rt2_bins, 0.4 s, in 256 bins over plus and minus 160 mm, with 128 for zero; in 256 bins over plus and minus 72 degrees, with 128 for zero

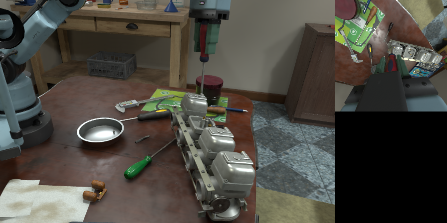R 456 -229 256, -9 -10 -99, 8 -99 9, 32. Camera 26 -741 424, 47 74 -48, 85 -52 3

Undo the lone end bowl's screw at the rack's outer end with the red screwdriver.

0 129 128 127 125 114 41 195
